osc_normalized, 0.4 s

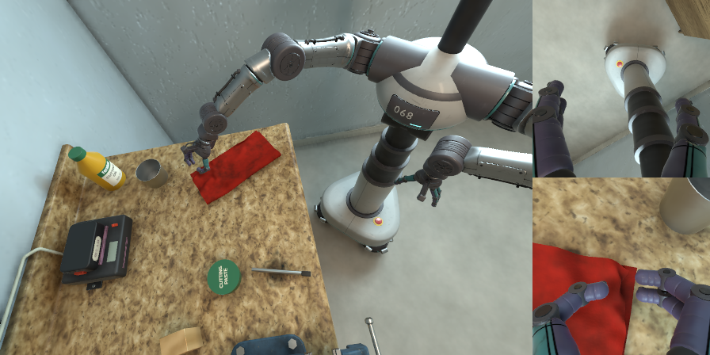R 511 -419 952, 62 -19 -76, -9 -98 17, 18, tips 0 -15 83, 8 15 84, -8 15 84. L 224 109 921, 0 0 -100, 0 -100 0, 83, tips 0 50 96, 8 -49 97, -8 -49 97. Camera 634 33 1569, -31 -37 -88, -60 79 -12

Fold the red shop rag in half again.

[-0.366, 0.182, 0.141, -0.214, 0.396, 0.496, 0.57, 0.000, 0.018, -0.004, 0.000, -0.003, 0.003, 0.000, -0.008, -0.001, 0.000, 0.000, 0.000, 0.000, 0.000, 0.000, -1.00, 0.000, 0.000, 0.000, 0.000, 0.000, 0.000, 0.000, 0.000, 0.000]
